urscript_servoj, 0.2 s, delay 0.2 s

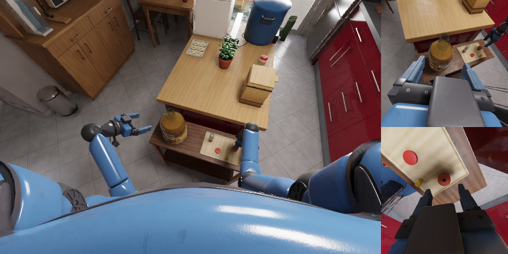R joints 19 6 73 0 -80 -63, 440 -342 836, 0 0 -100, 68 -73 -1, 66. L joints 27 -4 121 52 -96 -60, 473 221 1123, 53 -61 -59, -75 -66 1, 94. Torso joints 845. Camera 95 -3 1752, 47 -2 -88, -4 -100 0
servoj([0.3392, 0.1108, 1.2814, 0.0018, -1.3978, -1.0917]) # right
rq_move(76) # right
servoj([0.4770, -0.0777, 2.1163, 0.9122, -1.6671, -1.0498]) # left
rq_move(0) # left
set_torso([0.845])

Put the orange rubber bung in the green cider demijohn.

servoj([0.3403, 0.1124, 1.2605, 0.0044, -1.3704, -1.1082]) # right
servoj([0.4972, -0.0796, 2.1090, 0.9391, -1.6770, -1.0844]) # left
